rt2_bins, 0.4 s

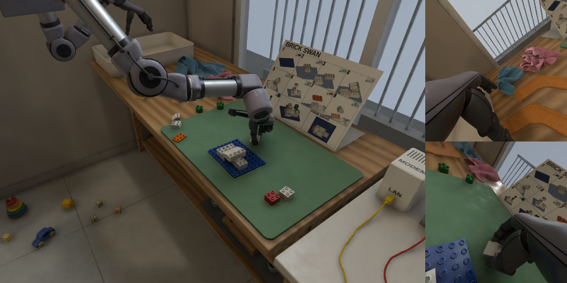R 512 -448 27, 0 0 -100, 82 57 0, 26, tips 15 25 124, 22 66 125, 5 66 125, -11 40 60, -27 38 55. L 414 279 262, 0 0 -100, -100 0 0, 96, tips 15 12 123, 26 -105 124, 5 -106 125, -16 -106 122, -40 -102 103. Base. Camera -88 -1041 631, 46 66 -60, 82 -57 -1

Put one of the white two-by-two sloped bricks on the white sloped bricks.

0 126 123 154 127 127 113 227 128 128 128 128 128 128 128 128 128 128 129 127 128 129 127 128 128 128 128 128 128 0 128 128 128 128 128 128 128 128 128 128 128 128 128 128 128 128 128 128
